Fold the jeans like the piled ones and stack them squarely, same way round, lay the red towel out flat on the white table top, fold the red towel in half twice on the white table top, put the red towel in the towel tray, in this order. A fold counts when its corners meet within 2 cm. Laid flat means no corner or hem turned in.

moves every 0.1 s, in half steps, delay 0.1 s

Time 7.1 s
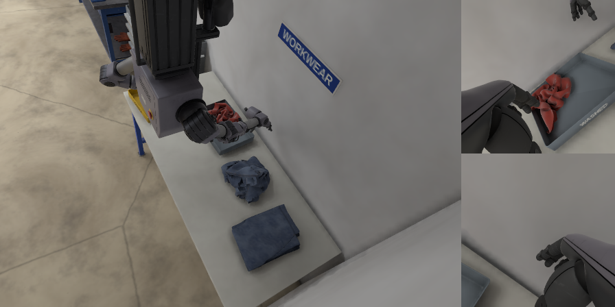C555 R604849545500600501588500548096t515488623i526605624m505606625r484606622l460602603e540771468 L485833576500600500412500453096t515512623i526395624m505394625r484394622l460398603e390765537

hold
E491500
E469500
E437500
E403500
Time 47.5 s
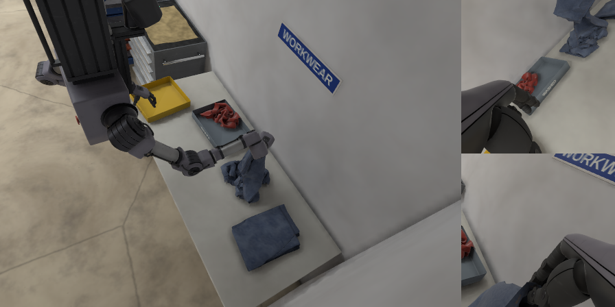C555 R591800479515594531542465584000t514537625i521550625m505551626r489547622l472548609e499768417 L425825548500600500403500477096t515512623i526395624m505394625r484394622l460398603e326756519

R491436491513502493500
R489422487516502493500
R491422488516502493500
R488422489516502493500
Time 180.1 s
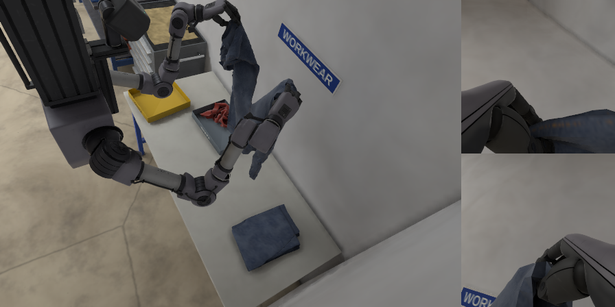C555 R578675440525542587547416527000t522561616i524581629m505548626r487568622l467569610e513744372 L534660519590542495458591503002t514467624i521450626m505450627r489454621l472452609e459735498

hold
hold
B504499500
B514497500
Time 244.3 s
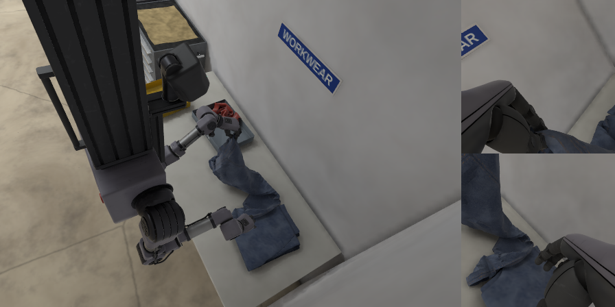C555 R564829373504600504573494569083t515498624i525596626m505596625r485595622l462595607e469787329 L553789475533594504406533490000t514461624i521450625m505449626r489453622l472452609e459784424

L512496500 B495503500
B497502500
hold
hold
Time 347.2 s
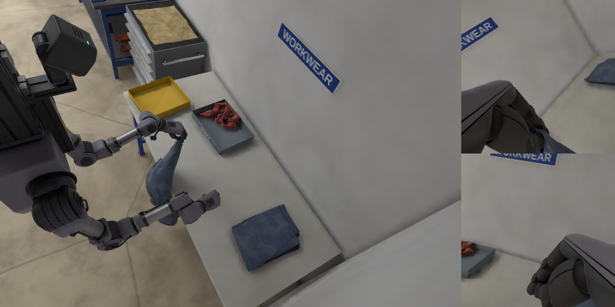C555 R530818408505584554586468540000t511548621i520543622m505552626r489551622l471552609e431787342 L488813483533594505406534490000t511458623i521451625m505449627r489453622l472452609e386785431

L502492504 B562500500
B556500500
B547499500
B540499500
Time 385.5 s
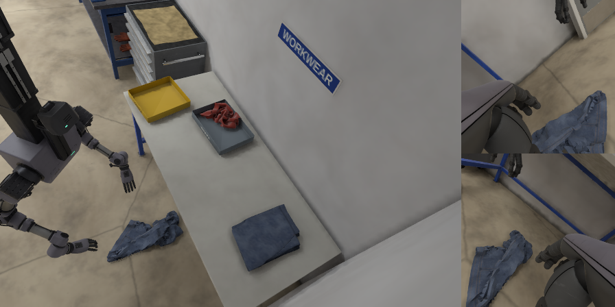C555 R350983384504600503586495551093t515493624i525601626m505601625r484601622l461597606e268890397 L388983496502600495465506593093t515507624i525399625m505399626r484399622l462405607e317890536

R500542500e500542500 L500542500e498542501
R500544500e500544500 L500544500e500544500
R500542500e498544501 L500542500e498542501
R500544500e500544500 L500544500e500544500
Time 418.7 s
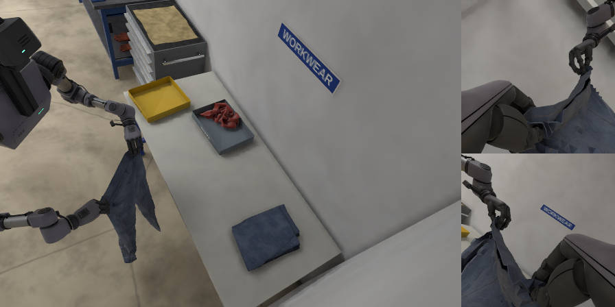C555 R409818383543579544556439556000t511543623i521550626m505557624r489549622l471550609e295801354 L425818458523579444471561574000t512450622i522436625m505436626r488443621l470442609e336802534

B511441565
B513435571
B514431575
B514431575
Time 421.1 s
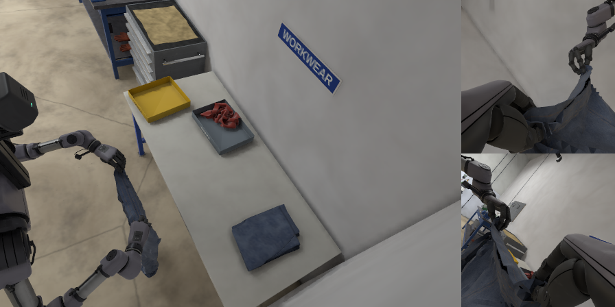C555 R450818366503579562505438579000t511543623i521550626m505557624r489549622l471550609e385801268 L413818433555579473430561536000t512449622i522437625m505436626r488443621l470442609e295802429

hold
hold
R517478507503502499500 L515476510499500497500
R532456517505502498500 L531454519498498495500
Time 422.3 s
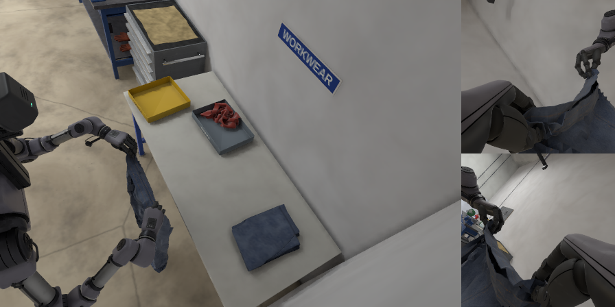C555 R466795375506572569508431572000t511543623i521550625m505557624r489549622l471550609e400803277 L430795441562573471434568531000t512449622i522437625m505436626r488443621l470442609e311803438

R537446520505504498500 L535444519498498492500
R536446522508502498500 L536444522498498492500
R539444521508502498500 L537444520497496494500
R539442521507504499500 L537442520497496494500
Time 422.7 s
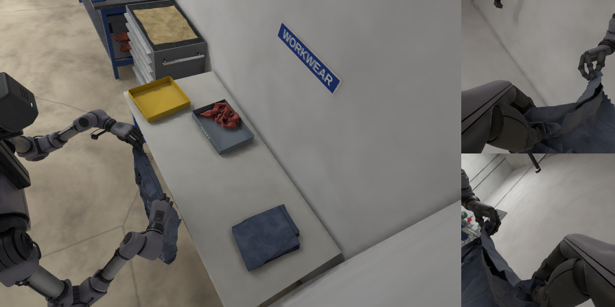C555 R474784380508569572508428569000t511543623i521550625m505557624r489549622l471550609e409802284 L437784445566569472437572529000t512449622i522437625m505436626r488443621l470442609e322803442

R539442521507504499500 L539442521498496492500
R538444523507504499500 L538442523498498492500
R538444523505502498500 L537442520497498494500
R536446522506502497500 L536442522498498495500
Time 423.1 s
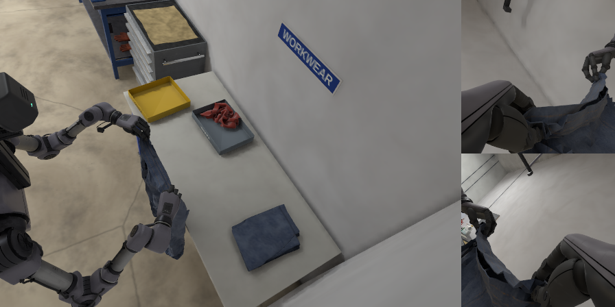C555 R482772384510566575510425565000t511543623i521550626m505557624r489549622l471550609e417801293 L445772450570566471440575526000t512449622i522437625m505436626r488443621l470442609e333801444

R538444523508504498500 L536442522498496492500
R536448522507504499500 L534448521498496492500
R523464513 L523466513
R510486503
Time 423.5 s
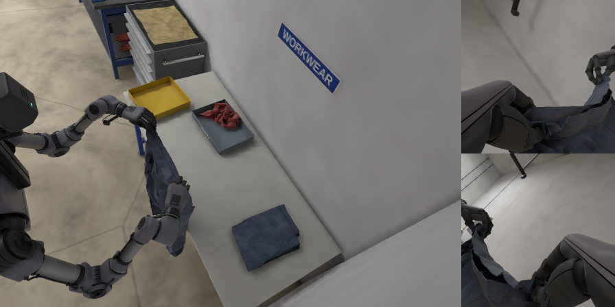C555 R489761389512562577510422561000t511543623i521550626m505557624r489549622l471550609e425798301 L453761454573562471443578524000t512449622i522437625m505436626r488443621l470442609e344798447

hold
hold
hold
hold
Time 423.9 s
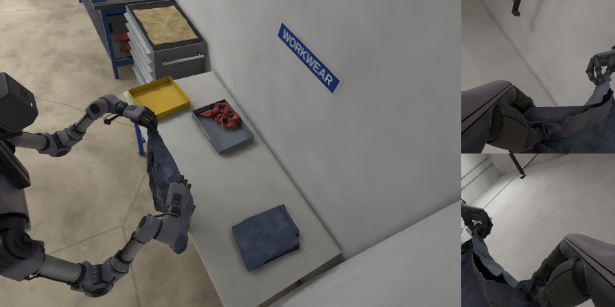C555 R490761389512562577511422561000t511543623i521550626m505557624r489549622l471550609e426797303 L453761454573562472443578524000t512449622i522437625m505436626r488443621l470442609e346798447

R500498500
hold
hold
hold
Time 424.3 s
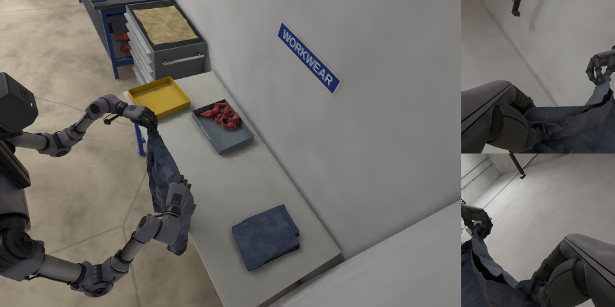C555 R490761389512562577511422561000t511543623i521550626m505557624r489549622l471550609e426797303 L453761454573562472443578524000t512449622i522437625m505436626r488443621l470442609e346798447

hold
hold
hold
hold
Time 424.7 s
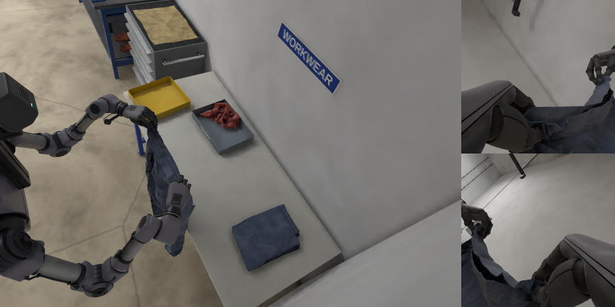C555 R489761389512562577511422561000t511543623i521550626m505557624r489549622l471550609e426797303 L453761454573562472443578524000t512449622i522437625m505436626r488443621l470442609e346798447

hold
hold
hold
hold
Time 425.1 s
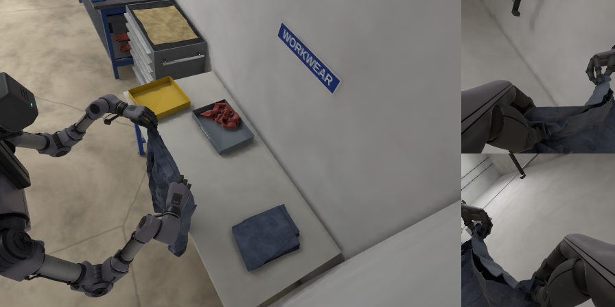C555 R489761389512562577511422561000t511543623i521550626m505557624r489549622l471550609e426797303 L453761454573562472443578524000t512449622i522437625m505436626r488443621l470442609e346798447

hold
hold
hold
hold
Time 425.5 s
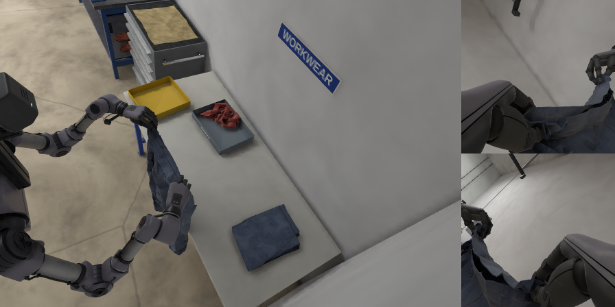C555 R490761389512562577511422561000t511543623i521550626m505557624r489549622l471550609e426797303 L453761454573562472443578524000t512449622i522437625m505436626r488443621l470442609e346798447

hold
hold
hold
hold
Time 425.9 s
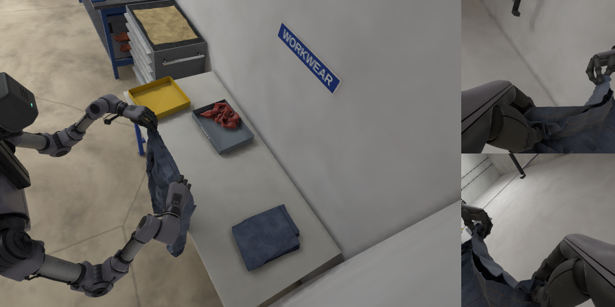C555 R490761389512562577511422561000t511543623i521550626m505557624r489549622l471550609e426797303 L453761454573562472443578524000t512449622i522437625m505436626r488443621l470442609e346798447

hold
hold
hold
hold
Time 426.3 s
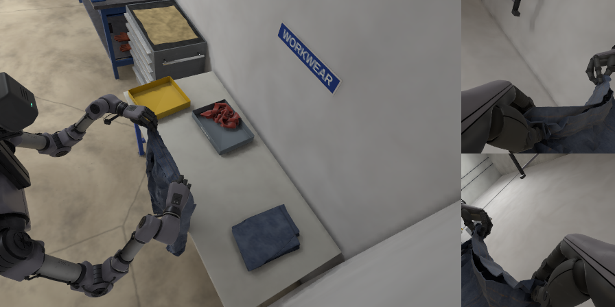C555 R489761389512562577511422561000t511543623i521550626m505557624r489549622l471550609e426797303 L453761454573562472443578524000t512449622i522437625m505436626r488443621l470442609e346798447

hold
hold
hold
hold
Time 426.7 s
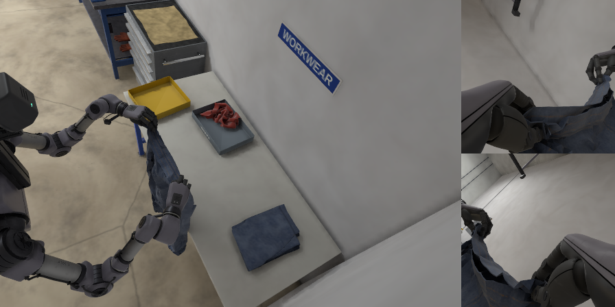C555 R489761389512562577511422561000t511543623i521550626m505557624r489549622l471550609e426797303 L453761454573562472443578524000t512449622i522437625m505436626r488443621l470442609e346798447

hold
hold
hold
hold
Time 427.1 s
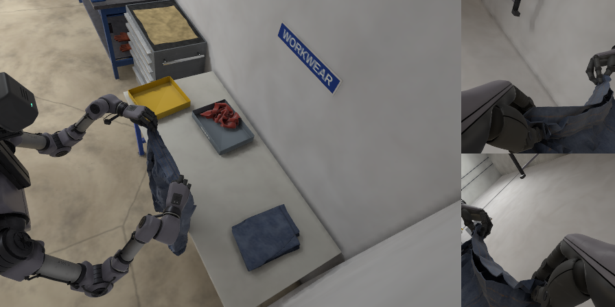C555 R489761389512562577511422561000t511543623i521550626m505557624r489549622l471550609e426797303 L453761454573562472443578524000t512449622i522437625m505436626r488443621l470442609e346798447

hold
hold
hold
hold
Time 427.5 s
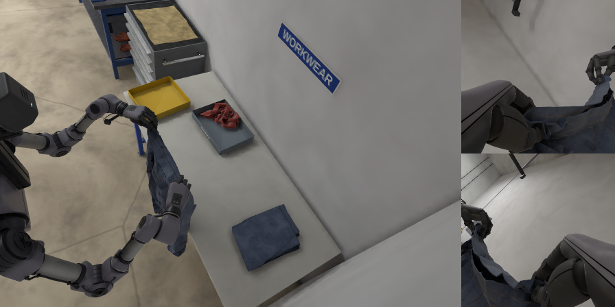C555 R489761389512562577511422561000t511543623i521550626m505557624r489549622l471550609e426797303 L453761454573562472443578524000t512449622i522437625m505436626r488443621l470442609e346798447

hold
hold
hold
hold
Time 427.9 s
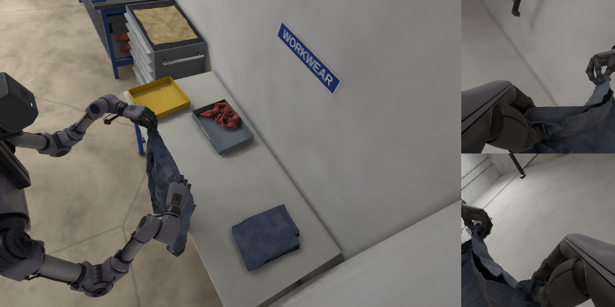C555 R489761389512562577511422561000t511543623i521550626m505557624r489549622l471550609e426797303 L453761454573562472443578524000t512449622i522437625m505436626r488443621l470442609e346798447

hold
hold
hold
hold
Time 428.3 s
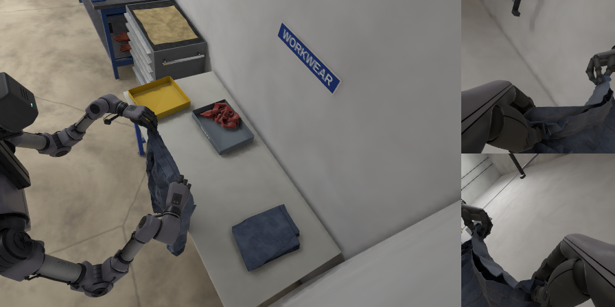C555 R489761389512562577511422561000t511543623i521550626m505557624r489549622l471550609e426797303 L453761454573562472443578524000t512449622i522437625m505436626r488443621l470442609e346798447

hold
hold
hold
hold
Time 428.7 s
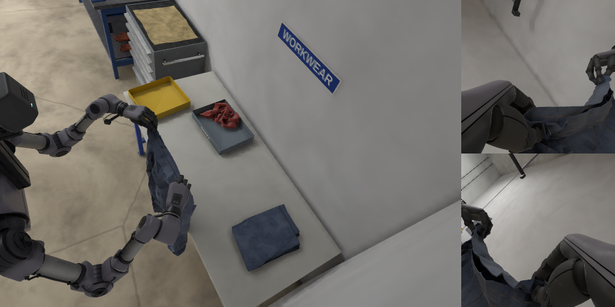C555 R489761389512562577511422561000t511543623i521550626m505557624r489549622l471550609e426797303 L453761454573562472443578524000t512449622i522437625m505436626r488443621l470442609e346798447

hold
R497534496498498499500 L496534498501502503500
R494572494494498499500 L493570496503506506500
R490594492490498501500 L490592492504506509500
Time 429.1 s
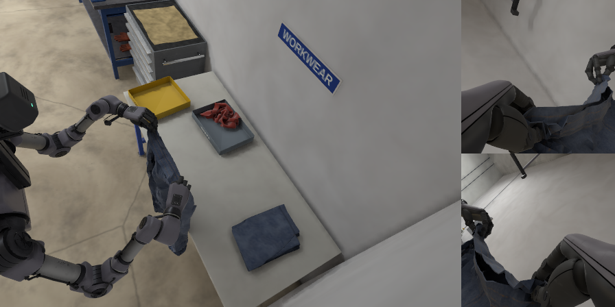C555 R489765389512563577510422562000t511543623i521550626m505557624r489549622l471550609e425797302 L453765453572563471442577525000t512449622i522437625m505436626r488443621l470442609e345798446

R491588495490496501500 L491588495505506507500
R493588496490496501500 L494590494505506507500
R491588495491498500500 L493590496505506507500
R491590495491498500500 L493590496504506509500
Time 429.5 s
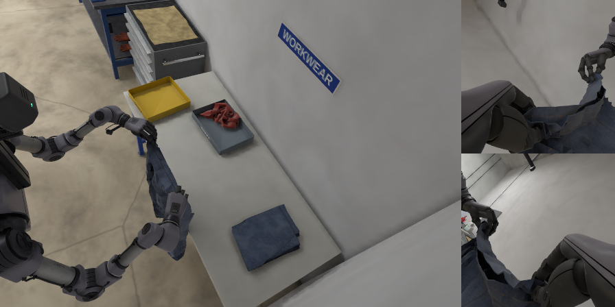C555 R487785388509568573509427567000t511543623i521550625m505557624r489549622l471550609e418801300 L451785452567568470439573530000t512449622i522437625m505436626r488443621l470442609e339801442

R492592493490496501500 L491590495502506508500
R492592493490496501500 L491590495505506507500
R492590493491496500500 L489590494505506507500
R490590492491498500500 L492590493504508509500
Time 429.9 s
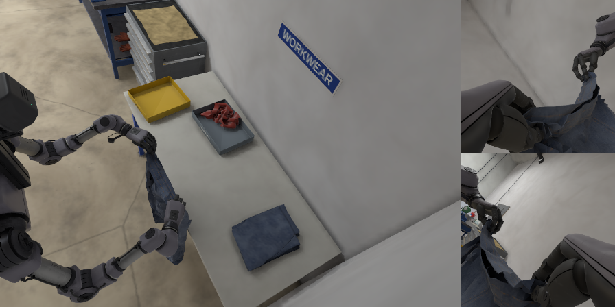C555 R485804386507573568508431572000t511543623i521550625m505557624r489549622l471550609e413804299 L449805451561573470436568535000t512449622i522437625m505436626r488443621l470442609e337804438

R492588493490498501500 L493590496504506509500
R494590494490496501500 L493588496504506509500
R494590494491496500500 L493588496505506507500
R492590493491496500500 L494590494505506507500
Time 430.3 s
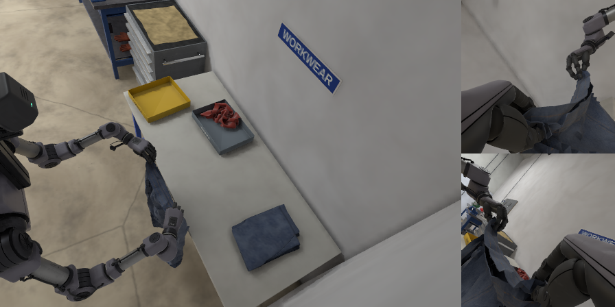C555 R483824385505577564507436577000t511543623i521550625m505557624r489549622l471550609e409805300 L447824449555577469434563540000t512450622i522437625m505436626r488443621l470442609e337805435

R492590493490498501500 L493592496504506509500
R492590493490498501500 L493590496504506509500
R493582496491498500500 L493580496505506507500
R496552498494498499500 L495550497
